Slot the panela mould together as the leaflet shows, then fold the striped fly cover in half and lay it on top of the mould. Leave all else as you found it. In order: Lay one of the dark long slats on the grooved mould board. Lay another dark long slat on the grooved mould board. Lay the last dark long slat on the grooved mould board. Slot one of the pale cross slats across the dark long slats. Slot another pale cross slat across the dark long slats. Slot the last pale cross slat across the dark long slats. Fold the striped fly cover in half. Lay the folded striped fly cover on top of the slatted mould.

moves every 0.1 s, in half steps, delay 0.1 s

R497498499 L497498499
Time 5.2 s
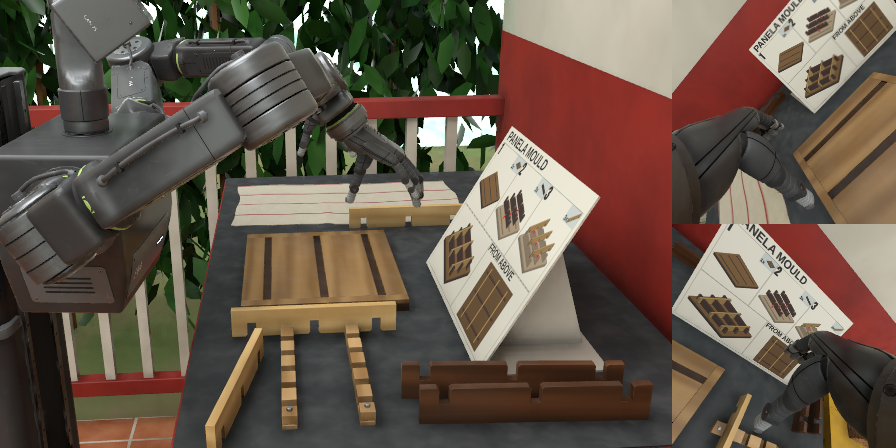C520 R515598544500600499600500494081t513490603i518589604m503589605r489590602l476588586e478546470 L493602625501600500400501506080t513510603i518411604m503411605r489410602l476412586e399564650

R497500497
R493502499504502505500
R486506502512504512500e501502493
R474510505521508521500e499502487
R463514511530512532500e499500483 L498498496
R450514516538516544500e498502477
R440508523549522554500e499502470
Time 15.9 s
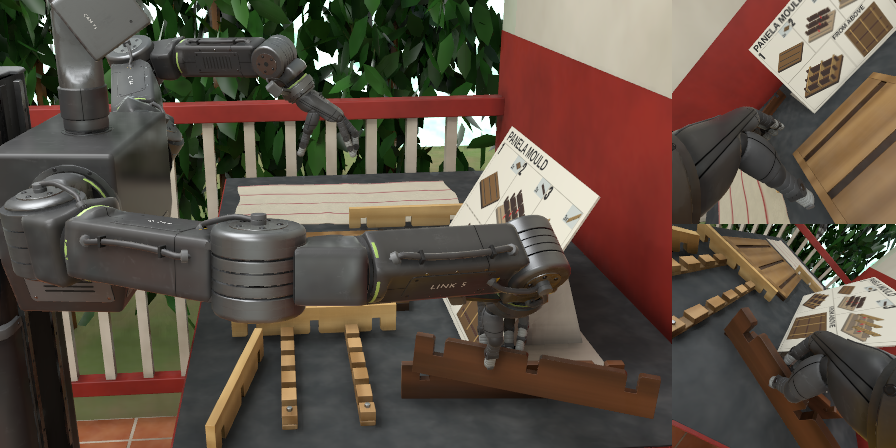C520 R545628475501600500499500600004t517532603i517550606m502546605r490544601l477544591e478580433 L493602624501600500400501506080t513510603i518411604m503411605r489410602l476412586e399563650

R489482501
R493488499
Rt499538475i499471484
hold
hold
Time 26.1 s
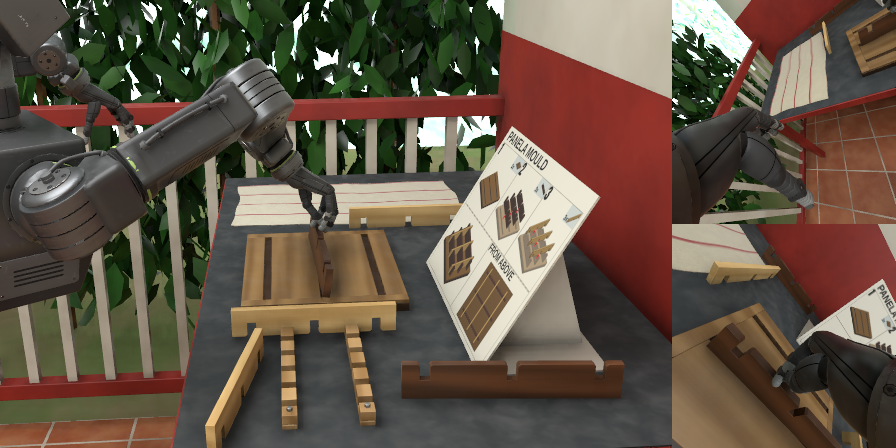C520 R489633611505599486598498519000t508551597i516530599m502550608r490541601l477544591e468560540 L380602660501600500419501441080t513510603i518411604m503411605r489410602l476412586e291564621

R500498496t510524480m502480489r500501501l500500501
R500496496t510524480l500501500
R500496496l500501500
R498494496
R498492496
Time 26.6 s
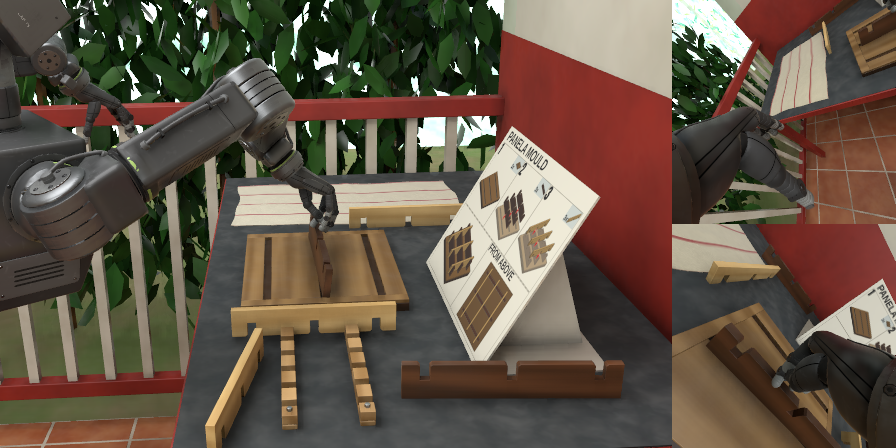C520 R489633610505599486598498519000t509551597i516530599m503551608r490542602l477544592e468560540 L380602660501600500419501441080t513510603i518411604m503411605r489410602l476412586e291564620

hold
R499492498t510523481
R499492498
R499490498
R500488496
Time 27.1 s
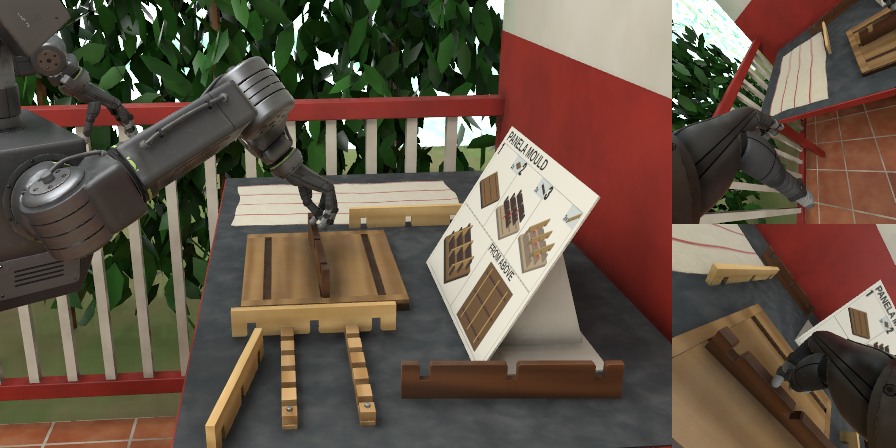C520 R489631610505599486598498519000t509552597i516530599m503551608r490542602l476544592e468559540 L380602660501600500419501441080t513510603i518411604m503411605r489410602l476412586e291564620

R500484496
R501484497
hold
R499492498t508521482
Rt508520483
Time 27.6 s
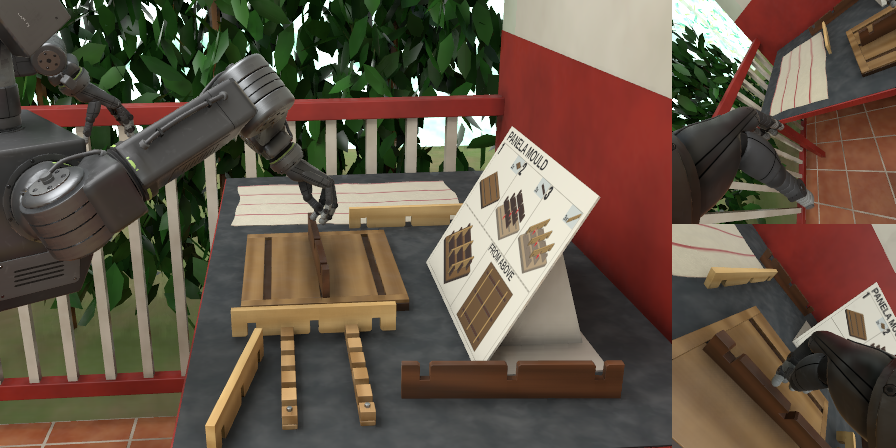C520 R489629610505599486598498519000t511554596i517531600m503547606r490542602l476544592e468558539 L380602660501600500419501441080t513510603i518411604m503411605r489410602l476412586e291564620

hold
hold
R499500489503502501500
R500500480t506513490i500495497m501489494r499503500l500503500
R501498464505504502500t503491503i501512503m500503498r500508500l499510501e513482472
R502496453508506503500t502467509i502525505m500514500r500517500l500517501
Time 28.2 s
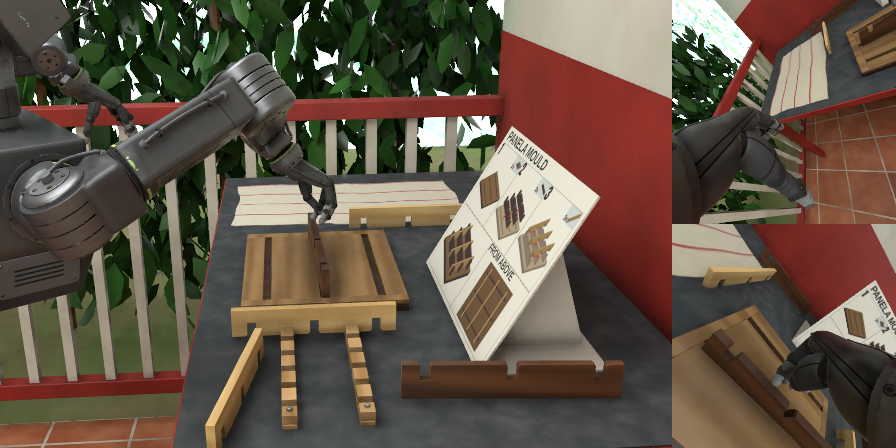C520 R489629608504599488598498518000t510554595i517533600m502545605r489545602l476548592e469557537 L380602660501600500419501441080t513510603i518411604m503411605r489410602l476412586e291564620

R503496444511506504500t502465509i501528505m501516501r500514500l501516500
R502496442511508504500t501464509i501526506m500513501r500509500
R499496441511508504500t502479503i500515502m501507500r500507500l501506499
R499496441511508504500m501504500
R499496445511506504500
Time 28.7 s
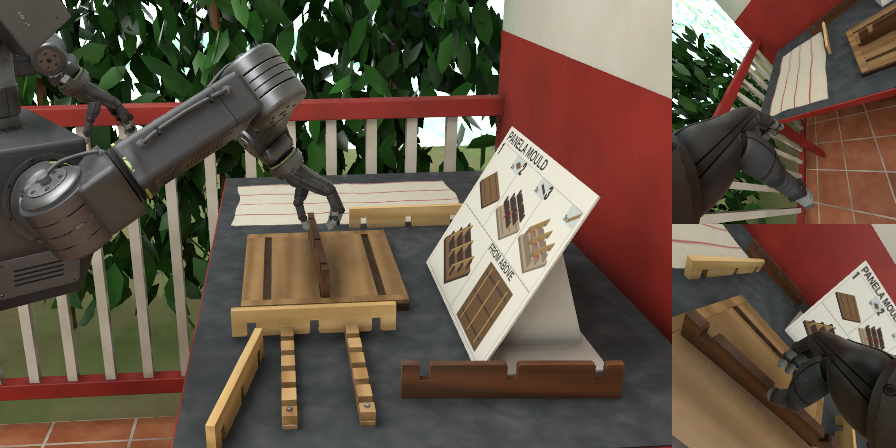C520 R489628597502600496599499513034t512516604i518563606m503563605r489563602l477565592e474553527 L380602660501600500419501441080t513510603i518411604m503411605r489410602l476412586e291564620

R500498452508506503500e512484459
R500498462505504502500
R500498471503504503500
hold
R499498489
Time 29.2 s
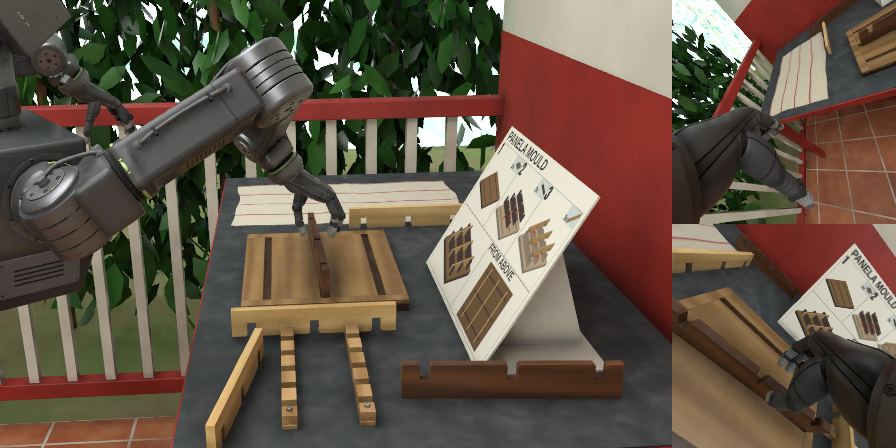C520 R489628591500600499599500511035t512516604i518563606m503563605r489564602l477566592e476550520 L380602660501600500419501441080t513510603i518411604m503411605r489410602l476412586e291564620

hold
R500500496
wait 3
R499508498
R499518498
R501532497
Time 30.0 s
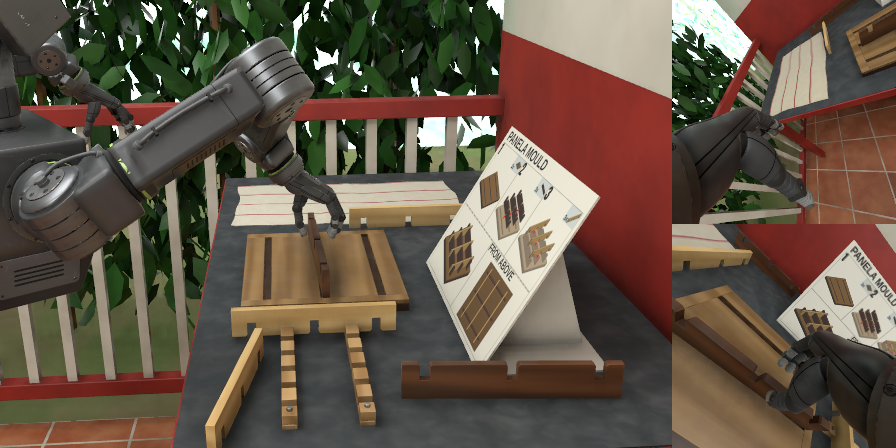C520 R489629591500600499599501510035t512516604i518563606m503563605r489564602l477566592e476551520 L380602660501600500419501441080t513510603i518411604m503411605r489410602l476412586e291564620

R500538496
R502540495
R500536496
R501530497
R501522497
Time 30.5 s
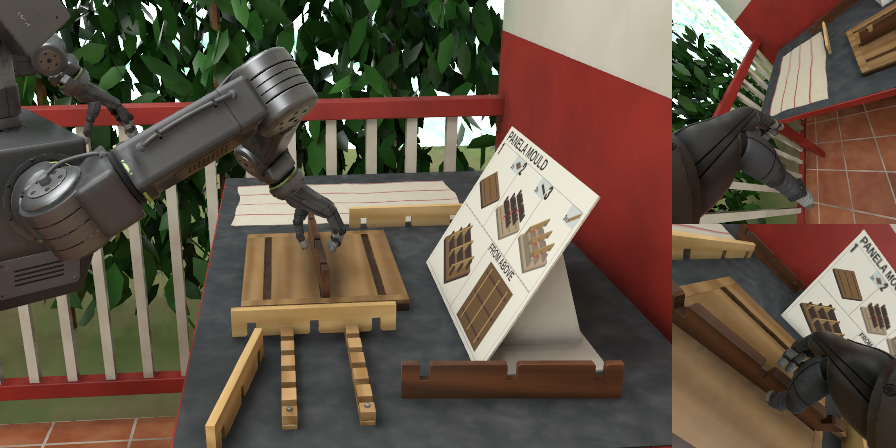C520 R489636591500600499599501510035t512516604i518563606m503563605r489564602l477566592e477555522 L380602660501600500419501441080t513510603i518411604m503411605r489410602l476412586e291564620

R502514499
hold
hold
hold
hold
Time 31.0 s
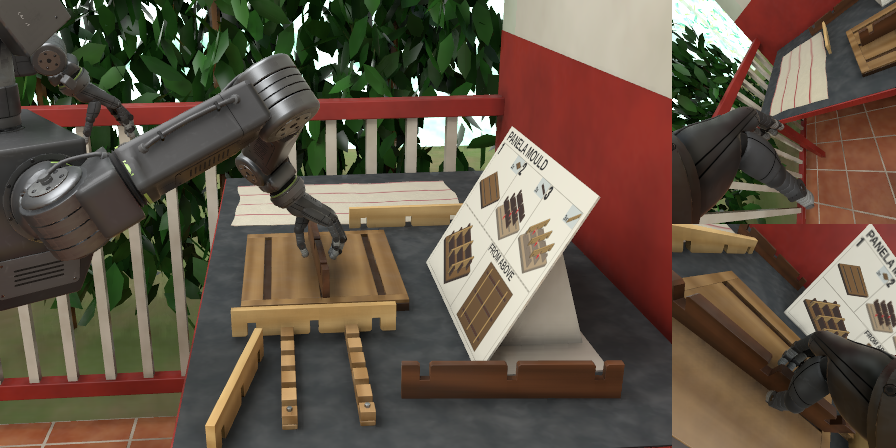C520 R489639591500600499599501510035t512516604i518563606m503563605r489564602l477566592e477556523 L380602660501600500419501441080t513510603i518411604m503411605r489410602l476412586e291564620

Rt500505501i500494500m500494500r500494500l500495500
Rt500511501i500488500m500489500r500488500l500490500
Rt500512500i500488500m500488500r500488500l500489500
Rt501505499i500497499m500498499r500493500l500492500
Rt501511497i499494498m500497499
Rt501500500i500499500m500499500l500498500
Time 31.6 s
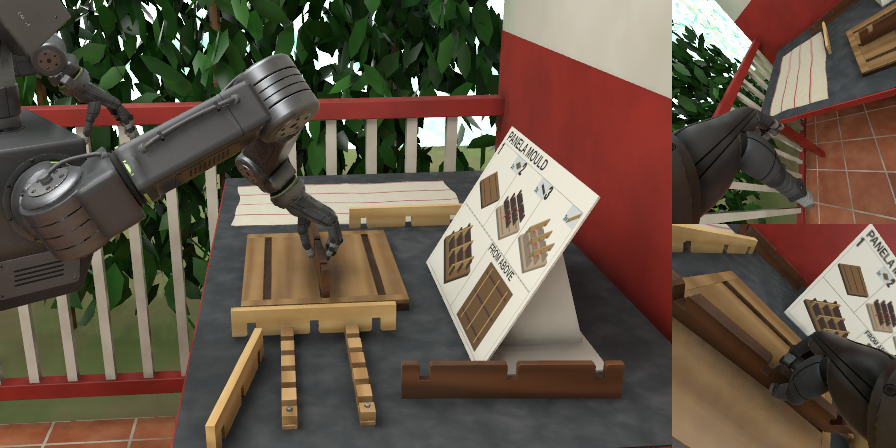C520 R489639591500600499599501510012t513528604i518552605m503553605r489551603l477553592e477556523 L380602660501600500419501441080t513510603i518411604m503411605r489410602l476412586e291564620

Rt501506498i500495499m500496499r500497500l500498500
Rt501513496i500492498m500496499r500495499l500495500
Rt502518493i499490496m500495498
Rr501496498
Rt502518493i499490497r501496498
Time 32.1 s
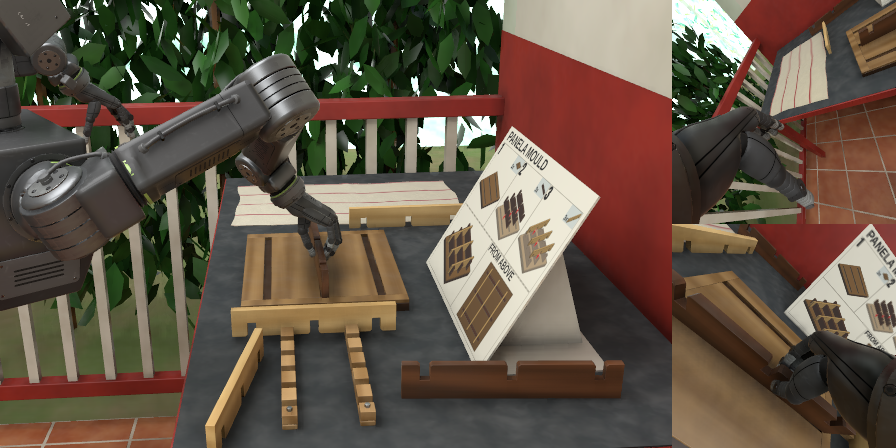C520 R489639591500600499599501511007t513530603i517550605m503550604r489549602l477549592e477556523 L380602660501600500419501441080t513510603i518411604m503411605r489410602l476412586e291564620

Rt501517493l500498499
Ri500489496r500498499
Rt500515494
Rt500513495i500491496m501497499r500499500
Rt500511496i500492497l501500500
Rt500510497i500493498m500498500
hold
Rt499510497
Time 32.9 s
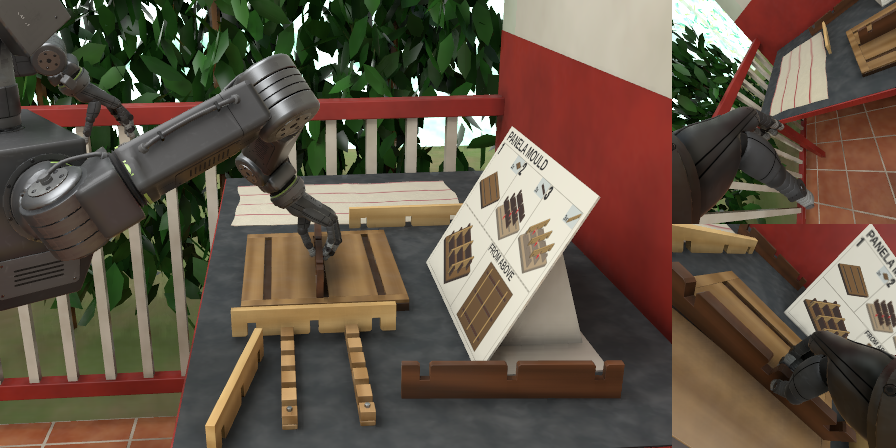C520 R489639591500600499599501510008t513529604i517550605m503550605r489549602l477548592e478556523 L380602660501600500419501441080t513510603i518411604m503411605r489410602l476412586e291564620

Rt499509497i500494498m500499499
Rt499506498i500495498
R499498498t499504499i500496499
R499494498t499505499
R500492500501498497500t499509497i500494498
R502494504501496497500
R502496504500494496500i500493498
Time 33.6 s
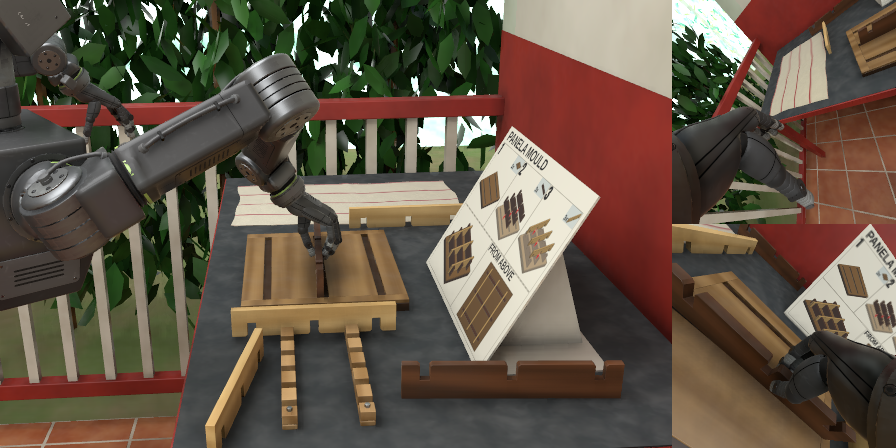C520 R489638591500600499599500511008t513529604i518550605m503550604r489549602l477548591e477556523 L380602660501600500419501441080t513510603i518411604m503411605r489410602l476412586e291564620

R503498505t499508498i499494498
R503498503501496497500
Rt499507498m500499500
Rt499506498
Rt499505499i500495499r500500501
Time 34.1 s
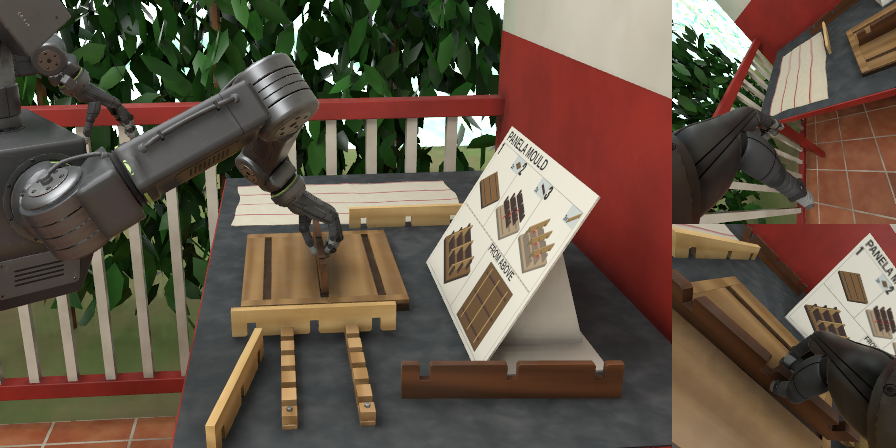C520 R490638592502600499599498514009t513529604i517550605m503550605r489549602l477548591e477556523 L380602660501600500419501441080t513510603i518411604m503411605r489410602l476412586e291564620

Rt499504499i500496499
Rt499503499i500497499m500500501l500501500
Rt499502499r500497499
Ri500498499
R497498499502500504500t500502500
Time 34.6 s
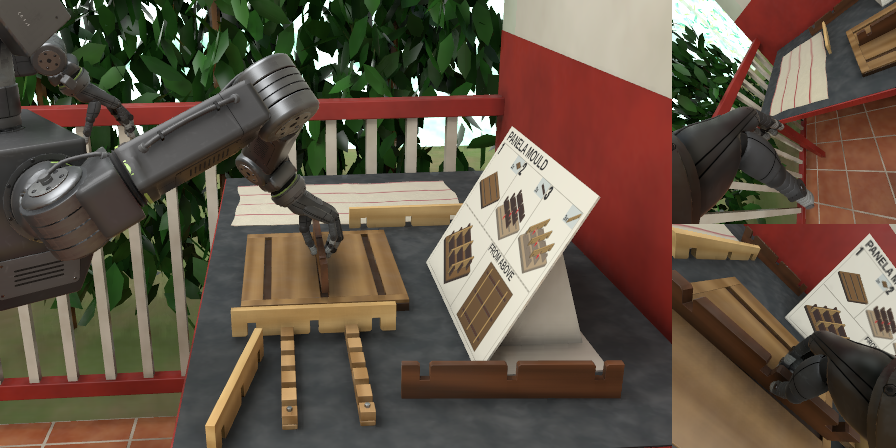C520 R490638592502600499599498514010t512527604i517549605m503550606r489548603l477549591e477556523 L380602660501600500419501441080t513510603i518411604m503411605r489410602l476412586e291564620

R498498501500502504500t500502500e497498503
R500498500501502506500i500499500
R500500500t500502499
R500502500
R499506498
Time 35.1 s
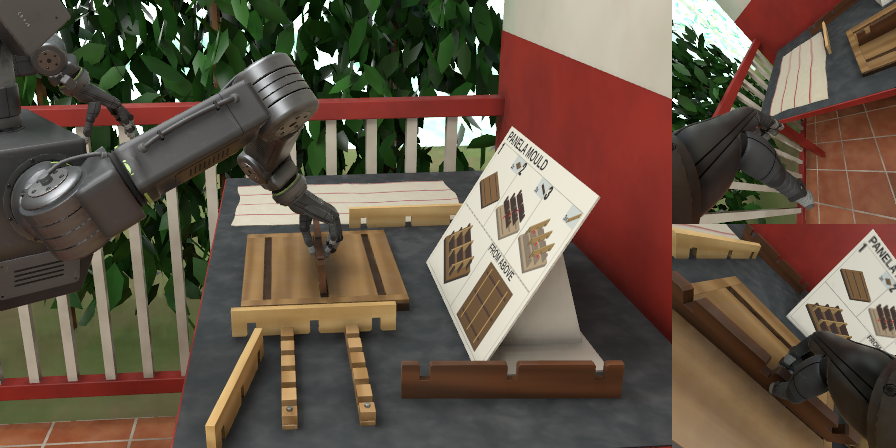C520 R490638593499600500599501513011t512527605i517550605m503550606r489547603l477549591e477556523 L380602660501600500419501441080t513510603i518411604m503411605r489410602l476412586e291564620

R499506498
R499508498
R499508498
hold
hold
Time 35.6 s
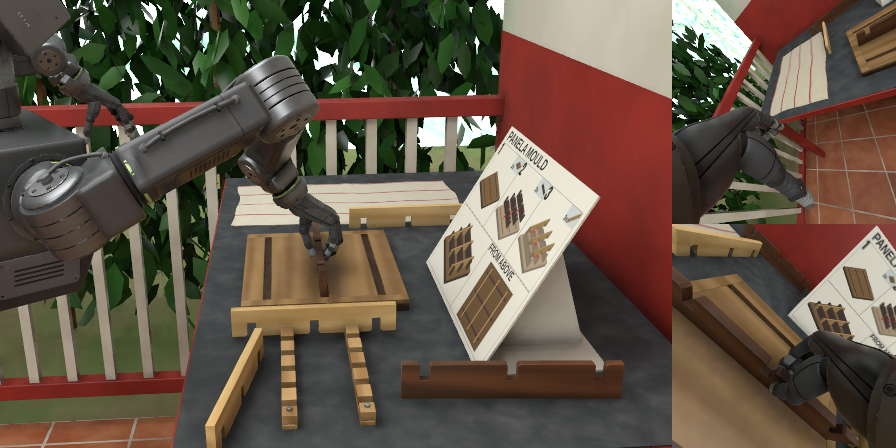C520 R490640593499600500599501513011t512526604i517550605m503550606r489547603l477549592e477557524 L380602660501600500419501441080t513510603i518411604m503411605r489410602l476412586e291564620

hold
R499502498t500501500
Ri500499500r500499500
Rt500499500i500501500m500501500r500501500
Rt500499500i500502500m500502500r500502500l500502500
Rt500498500i500503500m500503500r500503500l500503500
Rt500497500i500503500m500503500r500503500l500503500
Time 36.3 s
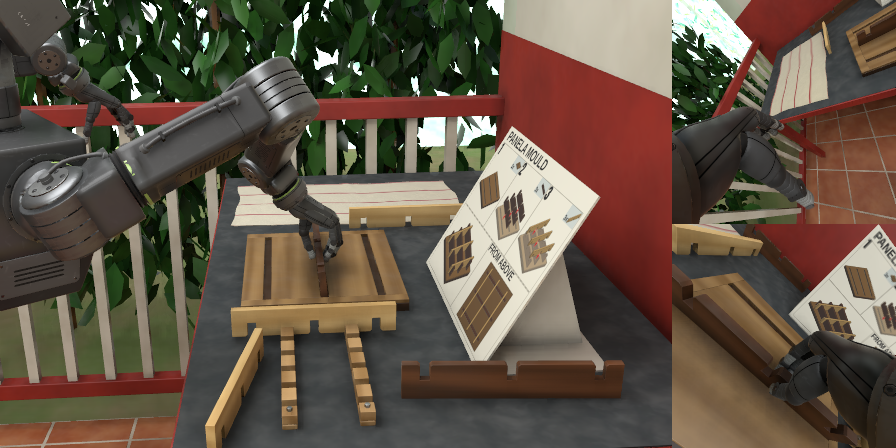C520 R490640593499600500599501513013t512525605i517551605m503551606r489549603l477550591e477557524 L380602660501600500419501441080t513510603i518411604m503411605r489410602l476412586e291564620

Rt500493500i500507500m500507500r500509500l500508500
Ri500507500m500507500r500509499l500509500
Rt501497500r500508499l500508500
hold
hold
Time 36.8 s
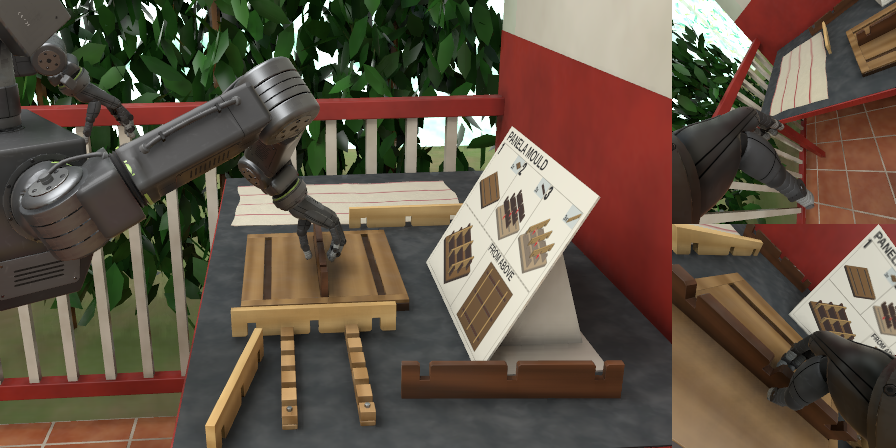C520 R490640593499600500599501513028t512519605i517559606m503559606r489559602l477560592e477557524 L380602660501600500419501441080t513510603i518411604m503411605r489410602l476412586e291564620

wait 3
R501496497
R500490496
R500482496
R500470496
R501460497
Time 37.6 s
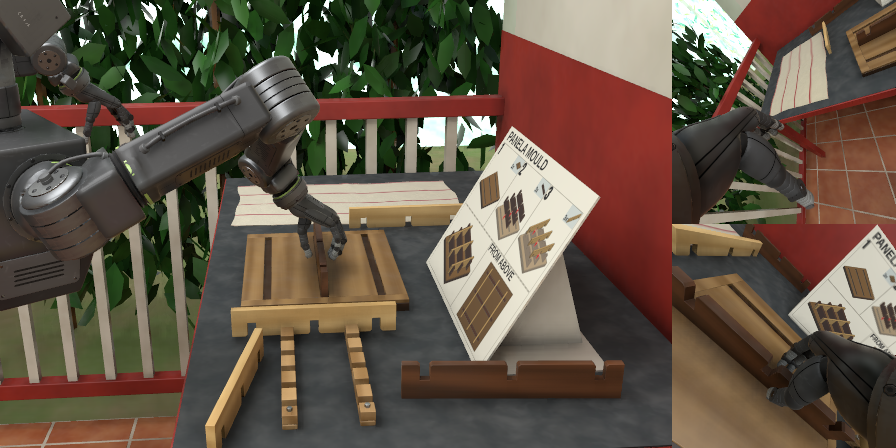C520 R490639593499600500599501513028t513519605i517559606m503560606r489560602l477561592e477556523 L380602660501600500419501441080t513510603i518411604m503411605r489410602l476412586e291564620

R501450497
R499448498e490472489
R499458498
R499476498
hold
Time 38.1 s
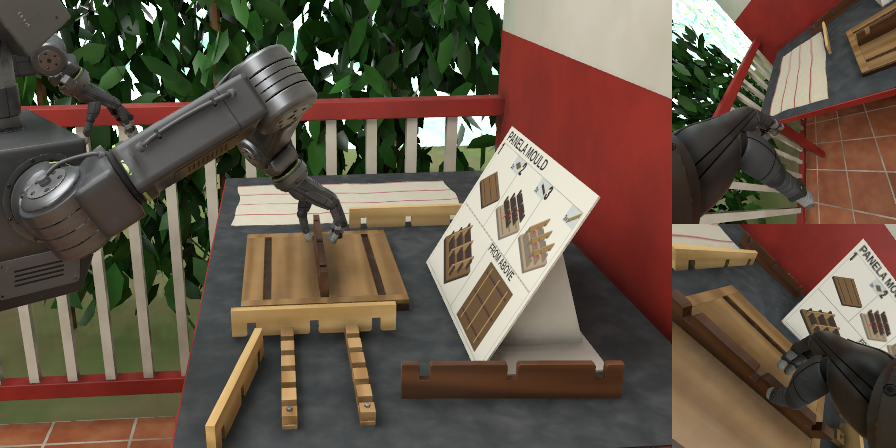C520 R490630593499600500599501513028t513519605i517559606m503560606r489560602l477561592e476552521 L380602660501600500419501441080t513510603i518411604m503411605r489410602l476412586e291564620

hold
hold
R504486485500494500500
R507472468499488498500
R517462441499478498500
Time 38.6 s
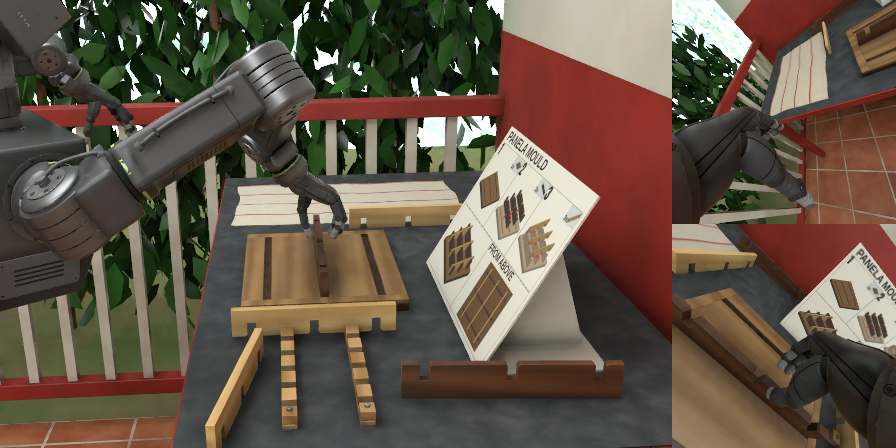C520 R491627590499600500599501516028t513519605i517559606m503560606r489560602l477561592e476551519 L380602660501600500419501441080t513510603i518411604m503411605r489410602l476412586e291564620

R523460417499468498500
R530468398498462501500
R533476386498458501500e531520343
R535486380500458500500e531550329
R534490378500458500500e524576319
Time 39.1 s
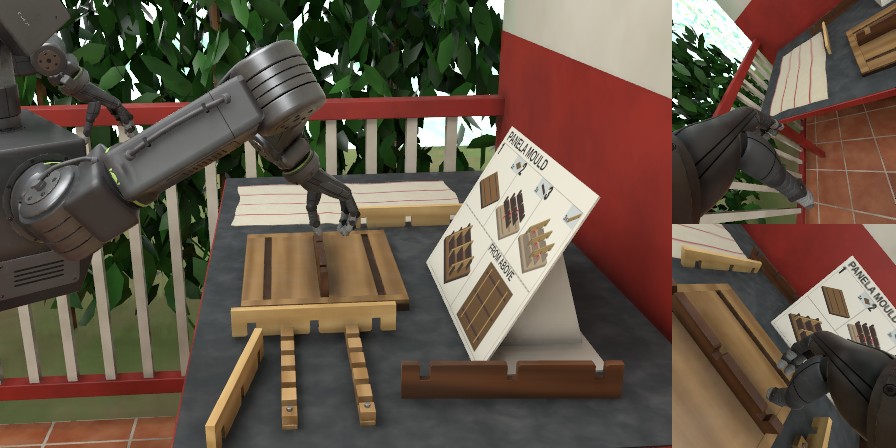C520 R496622573500600499592501538028t513519605i517559606m503560606r489560602l477561592e481551492 L380602660501600500419501441080t513510603i518411604m503411605r489410602l476412586e291564620

R536492378500458500500e510588321
R538494379500458500500e492596330
R538496379500458500500
R540498378500458500500
R541498380500458500500
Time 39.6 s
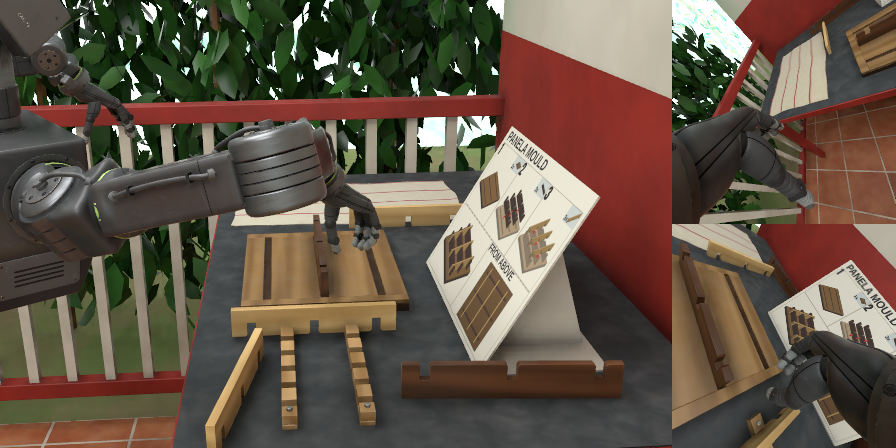C520 R503621549500600499578500563028t513519605i517559606m503560606r489560602l477561592e480568459 L380601660501600500419501441080t513510603i518411604m503411605r489410602l476412586e291564620

R546498380500458500500
R547498383499458498500
R548498385499460498500
R546498386497460499500
R546500386498462501500
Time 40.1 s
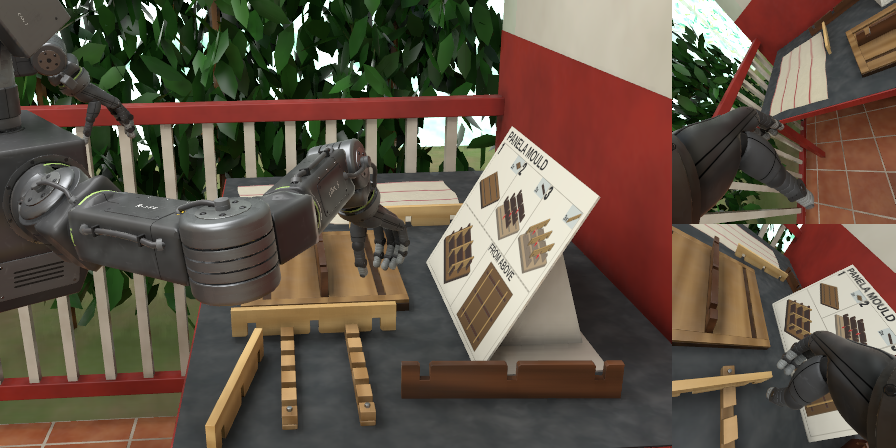C520 R513621524500600499555500583028t513519605i517559606m503560606r489560602l477561592e468582440 L380601660501600500419501441080t513510603i518411604m503411605r489410602l476412586e291564621

R549502387500462500500
R552506388500464500500
R555506386499464498500
R558508387499462498500
R564510391499462498500
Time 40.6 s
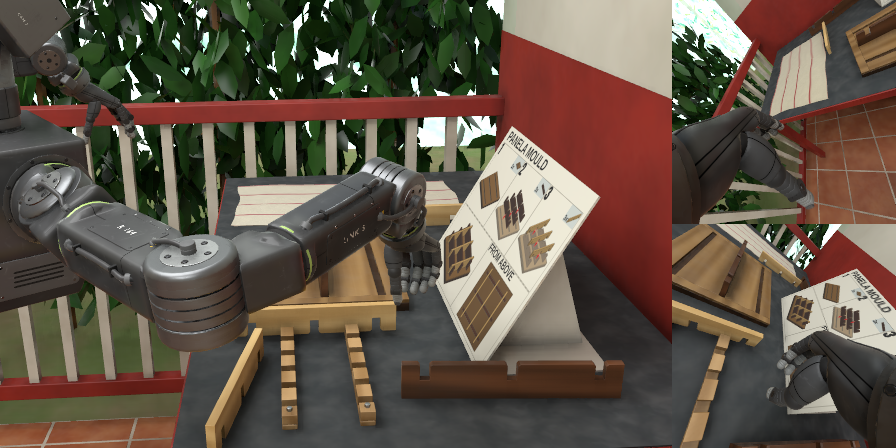C520 R523622505500600500536500593028t513519605i517559606m503560606r489560602l477561592e462588434 L380601660501600500419501441080t513510603i518411604m503411605r489410602l476412586e291564621

R572516398499462498500
R583522413497462499500
R592530433497462499500
R590536461499466498500
R579542485499474498500
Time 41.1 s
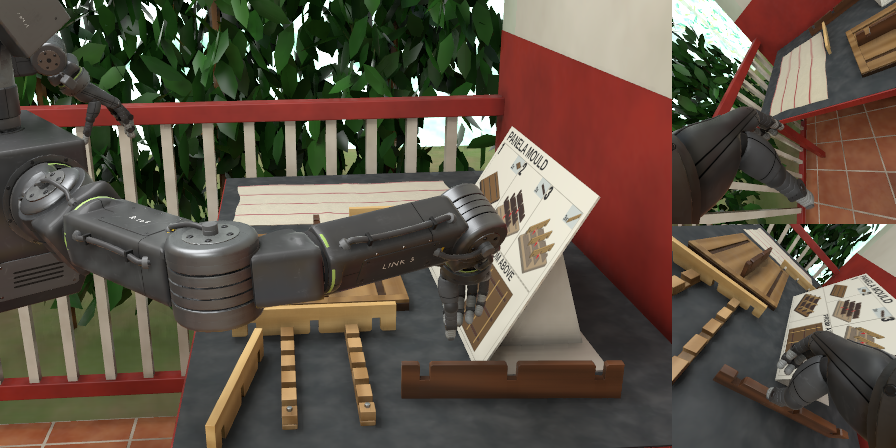C520 R539627488500600500511500599028t513519605i517559606m503560606r489560602l477561592e470583441 L380601660501600501419501441080t513510603i518411604m503411605r489410602l476412586e291564621

R563540502498482496500e559480579
R545534508497488497500
R528522507
hold
hold
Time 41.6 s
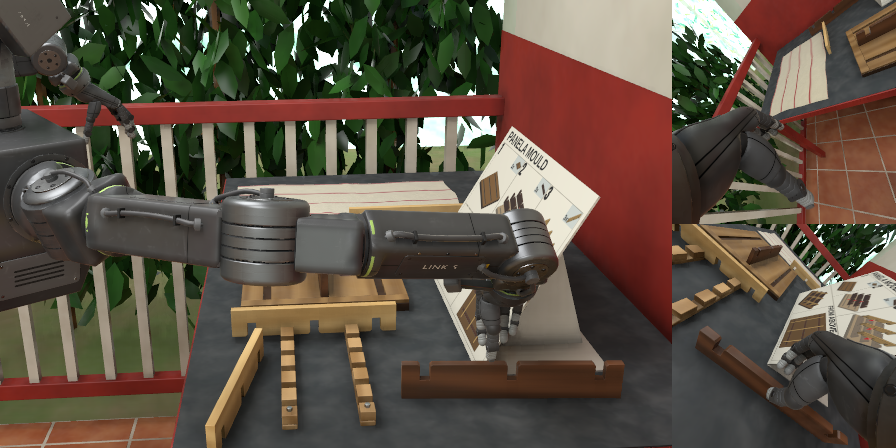C520 R548633488501600500502500600028t513519605i517559606m503560606r489560602l477561592e479581453 L380601660500600500419501441080t513510603i518411604m503411605r489410602l476412586e291564620

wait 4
R498498501
hold
R498498501
hold
hold
R500508500
R503518501
